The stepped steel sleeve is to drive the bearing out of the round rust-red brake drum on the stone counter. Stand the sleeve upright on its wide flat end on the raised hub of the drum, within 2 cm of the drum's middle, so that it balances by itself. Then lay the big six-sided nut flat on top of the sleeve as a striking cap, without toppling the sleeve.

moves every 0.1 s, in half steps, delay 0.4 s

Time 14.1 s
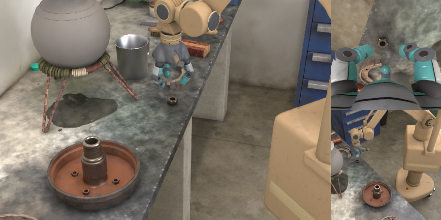C533 R501688579499600500404499527055t500462619i533519619m468519620e557565531

R500502500
hold
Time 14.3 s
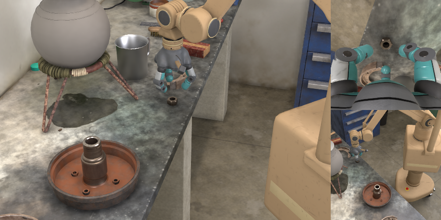C533 R502693580500600500404500527055t500462619i533519619m468519620e555568533

hold
hold
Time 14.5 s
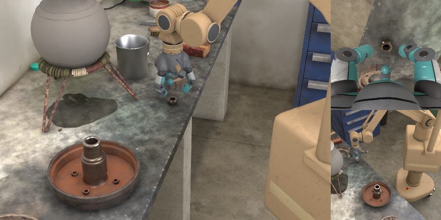C533 R502695580500600500404500527055t500462619i533519619m468519620e555569533

R500508500t500501500m502499499
R501518498t500504500i497498500m503498499
R501526498t500505500m505497500
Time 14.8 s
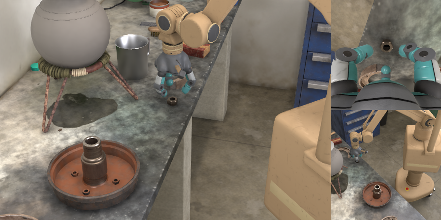C533 R502694580500600500404500527055t500462619i533519619m468519620e555569533

R501530498t500505500i497498500
R500528500i496498500
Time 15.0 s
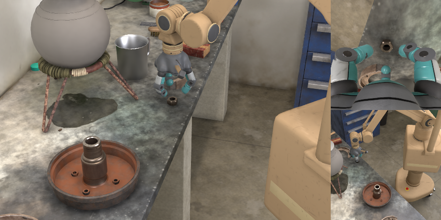C533 R502695580500600500404500527054t500462619i533519619m468519620e555570534

R500522500t500501500i498499500m501500500
R500516500t500503499i497498499m504498498
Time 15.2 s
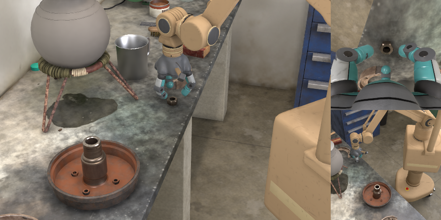C533 R502698580500600500404500527050t500465619i532518619m470517619e554572534

R500510500t500501500i500500501m501500500
R500504500i499500500m501499500
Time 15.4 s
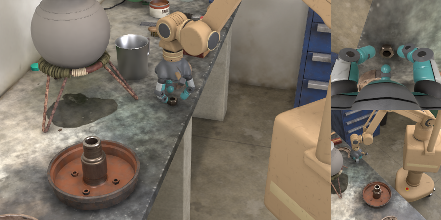C533 R502701580500600500404500527046t500468619i530517619m472516620e553575535

Rt500502499i497498499m504498499
Rt500501500i499499500m501500500
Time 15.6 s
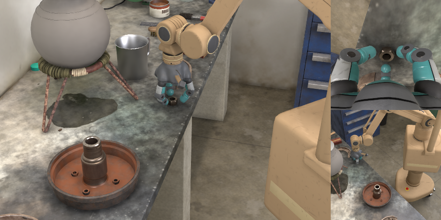C533 R502703580500600500404500527044t500468619i529517619m473516620e552576536

Rt500504500i496498500m503498500
Rt500503501m503498501
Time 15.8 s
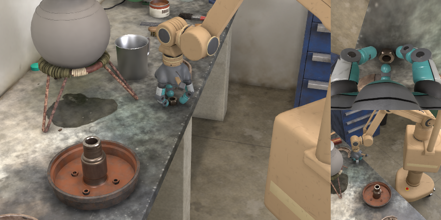C533 R502704580500600500404500527040t500470619i528516619m475515619e552577536

R501500498t500504501i497498501
Rt500504500i496498500m504498500
Rt500505500i496498500m505497500
Rt500506500i495497500m505497501
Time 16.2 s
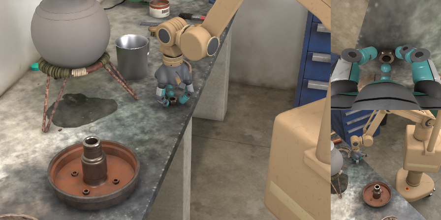C533 R502704580500600500404500527038t500471619i527515619m475514619e552577536

Rt500505500i495497500m506496503
Rt500501499i499499499m505497501
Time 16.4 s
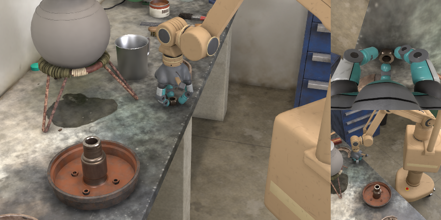C533 R502704580500600500404500527034t500473620i525514620m477513620e552577536

Rt500503498i496498497m506496494
Rt500505496i492496494m509495490
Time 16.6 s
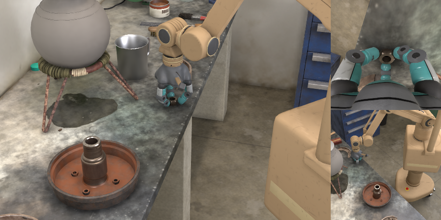C533 R502704580500600500404500527029t500476620i523513620m479512620e552577536

Rt500507496i491495494m510494489
hold
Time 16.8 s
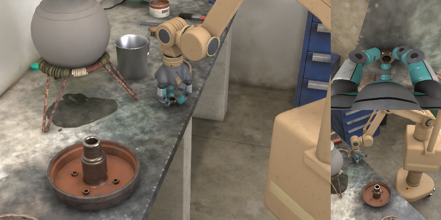C533 R502704580500600500404500527026t500477621i522513621m480511623e552576536

Rt500505497m510495493
hold
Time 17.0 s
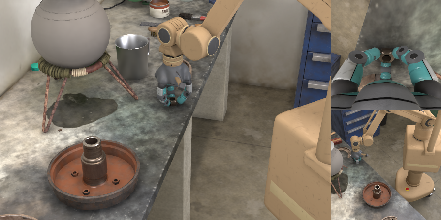C533 R502704580500600500404500527026t500477620i522513620m481511623e552577536

hold
R500488500
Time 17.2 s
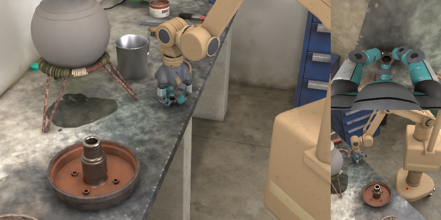C533 R502704580500600500404500527025t500478619i521512619m481511620e552577536

R500474500
R498458496
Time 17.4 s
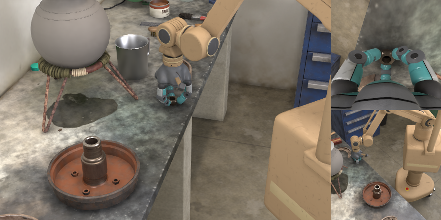C533 R502704580500600500404500527025t500478619i521512619m481511620e552577536

R497446490
R493442485
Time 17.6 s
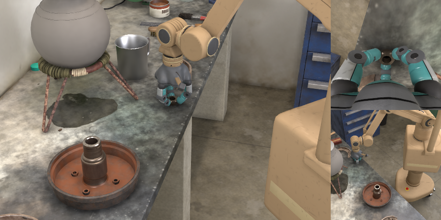C533 R502704580500600500404500527025t500478619i521512619m481511620e552576536

R491446481
R492460484
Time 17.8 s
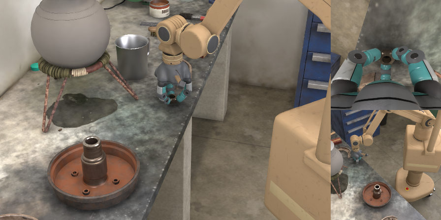C533 R502701580500600500404500527025t500478619i521512619m481511620e553573534

R494476488
R496488495
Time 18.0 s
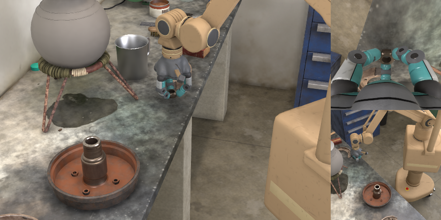C533 R501694579500600500404500527025t500478619i521512619m481511620e555568532

hold
hold
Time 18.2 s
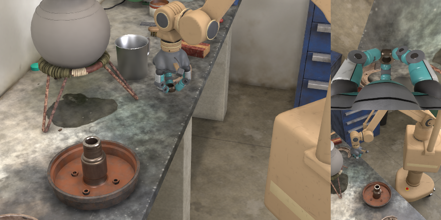C533 R500689577500600500404500527025t500478619i521512619m481511620e556564530

hold
R497492490
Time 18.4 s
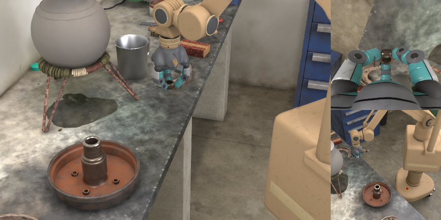C533 R500687576500600500404500527025t500478619i521512619m481511620e556563529

R491486478
R483476465
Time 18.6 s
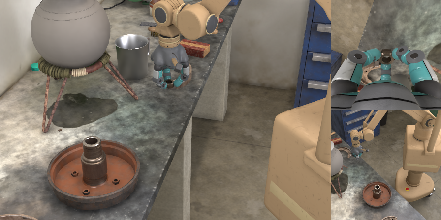C533 R500687576500600500404500527025t500478619i521512619m481511620e556563529

R476466455
R469456440
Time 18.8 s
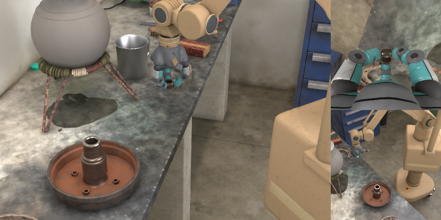C533 R499686575500600500404500527025t500478619i521512619m481511620e556563528

R463450428498500499500
R458450422
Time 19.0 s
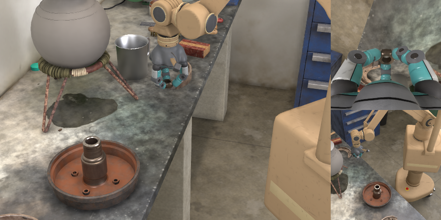C533 R497684571500600500404500527025t500478619i521512619m481511620e556561526

R456452421
R456456415499500502500
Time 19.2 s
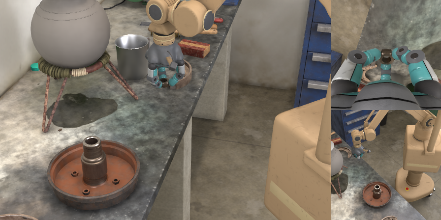C533 R494679565500600500404500527025t500478619i521512619m481511620e556557522

R455464412
R454474411
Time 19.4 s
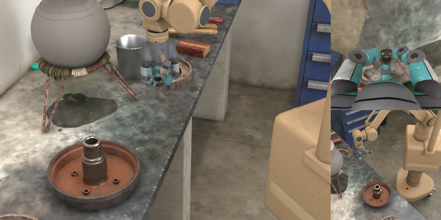C533 R490674557501600500404501527025t500478619i521512619m481511620e556554516

R452480410
R450486409497500500500
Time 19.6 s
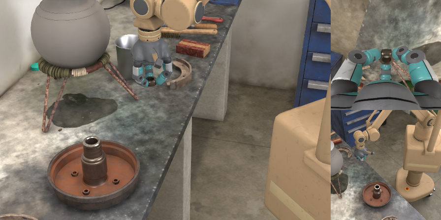C533 R485669547501600500404501527025t500478619i521512619m481511620e556551511

R452492407
R452494407
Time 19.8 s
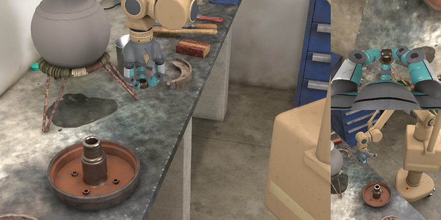C533 R480666538500600500404501527025t500478619i521512619m481511620e555550506

R452494407
R452494410
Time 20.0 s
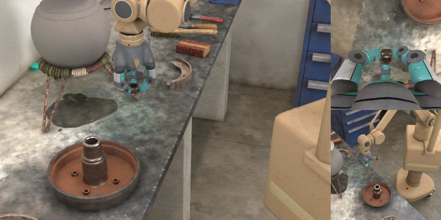C533 R474664527501600499404501527025t500478619i521512619m481511620e553550501

R452496410
R456504415
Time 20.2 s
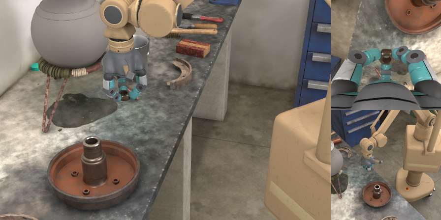C533 R469664517501600499404501527025t500478619i521512619m481511620e551551497

R461516424
R472526447
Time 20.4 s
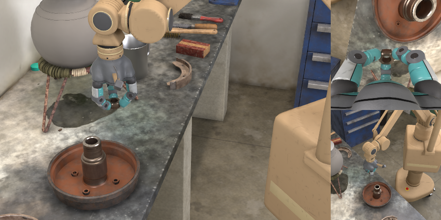C533 R463663507501600499404501527025t500478619i521512619m481511620e549552493

R484532468
R494530488
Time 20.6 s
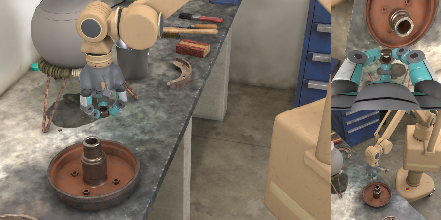C533 R458663497501600499404501527025t500478619i521512619m481511620e546554489

R500522497
R500516500
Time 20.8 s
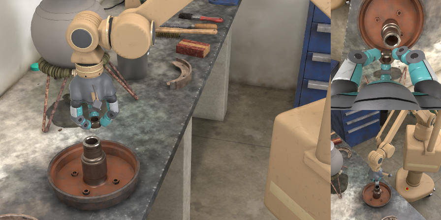C533 R455666491501600499404501527025t500478619i521512619m481511620e543557486

R500512500
R500508500
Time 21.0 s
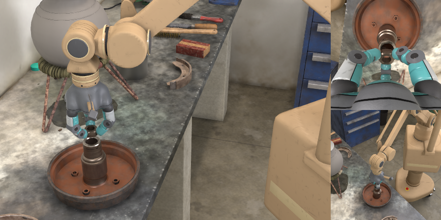C533 R454670489501600499404501527025t500478619i521512619m481511620e541560485

hold
hold
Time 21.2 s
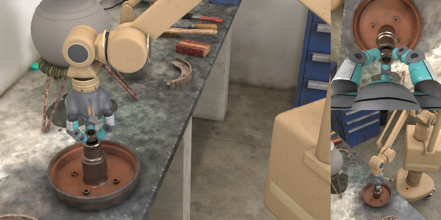C533 R454672489500600498404501527025t500478619i521512619m481511620e541561485

Rt500503498i494497497m508496495
Rt500501499i498499499m503498498
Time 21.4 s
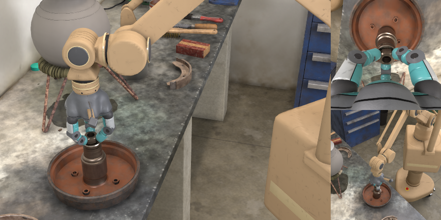C533 R454673489500600498404501527025t500478619i521512619m481511620e540561485

Rt500499500i501500500m499500500
hold
Rt500499500i501500500m499501500
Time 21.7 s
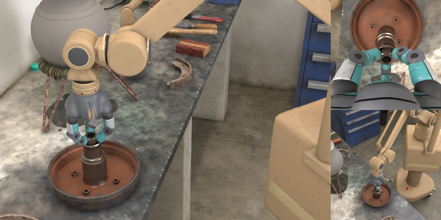C533 R454673489500600498404501527027t500477619i522513619m480511620e540561485

Rt500499500
Rt500497500i503502500m497502500
Rt500492500i507504500m492505500
Rt500492500i508505500m489506499
Ri505503500m493504499
Ri502501500m496502500
hold
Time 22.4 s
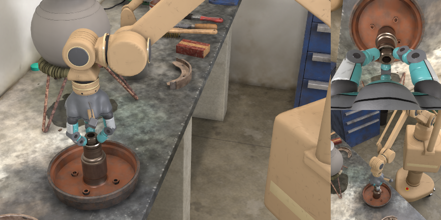C533 R454673489500600498404501527031t500475619i524514619m479512620e540561485

hold
hold
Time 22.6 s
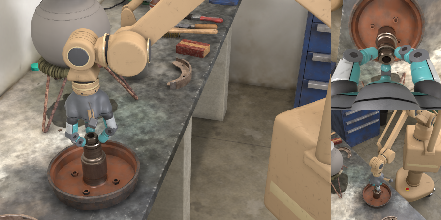C533 R454673489500600498404501527042t500469619i528516619m473515619e540562485

R502488501t500495500i503502500m497502500
R502476501t500497500i502501500m498501500
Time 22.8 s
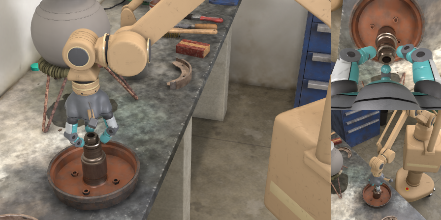C533 R454673489500600498404501527046t500468619i529517619m471517619e540562485

R501460498499500502500t500494500i504503500m496503500
R501448498500500507500t500493500i506504500m494504500
R506432499501500516500t500490500i509505500m491505500
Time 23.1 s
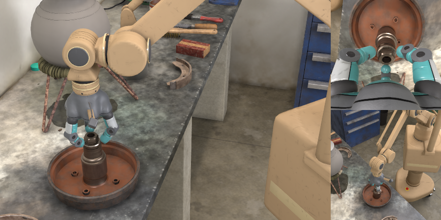C533 R454672489500600498404501527047t500467619i529517619m471517620e541561485

R510420500501500526500t500488500i510506500m490506500
R516416499502500531500i509505500m491505500
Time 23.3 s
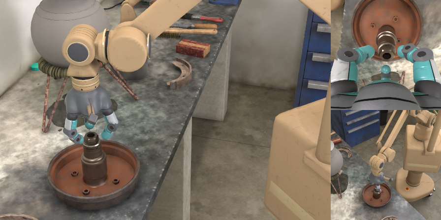C533 R454668489500600498404501527051t500464619i531518619m469518620e542559485

R518418499503500530500
R517432497501500526500
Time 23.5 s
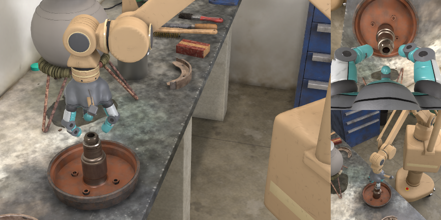C533 R454661489495600498404495527060t500459619i535520619m465520620e547553485

R516446499500500520500
R512462501499500514500
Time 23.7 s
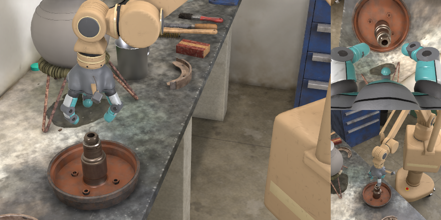C533 R456652489483599499405484527073t500452619i540523619m460523620e555545484

R507476500500500510500
R503490500
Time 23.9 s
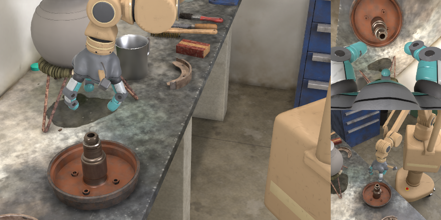C533 R457644489474596499407475527078t500450619i543525619m457525620e563539484

hold
hold
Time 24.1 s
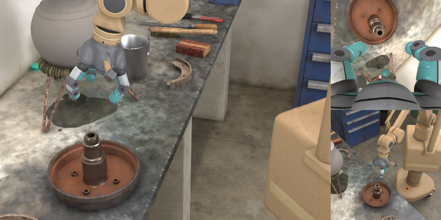C533 R459639489468595499409469527079t500450619i543525619m457525620e567536484

hold
hold
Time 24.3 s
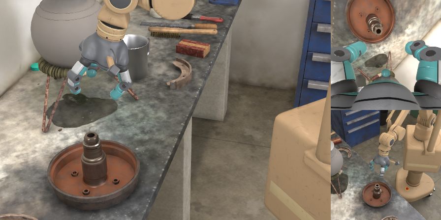C533 R459638489466594500409468527079t500450619i543525619m457525620e569536484

hold
hold
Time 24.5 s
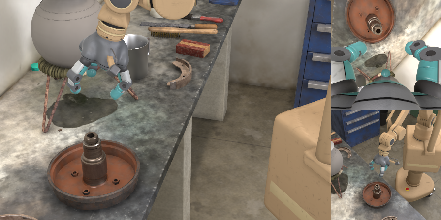C533 R459638489466594500409468527079t500450619i543525619m457525620e569536484

hold
hold
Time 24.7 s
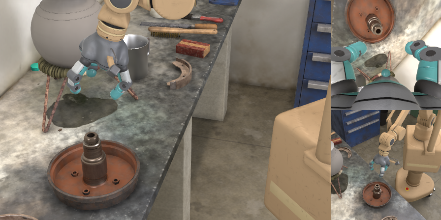C533 R459638489466594500409468527079t500450619i543525619m457525620e569536484

hold
hold
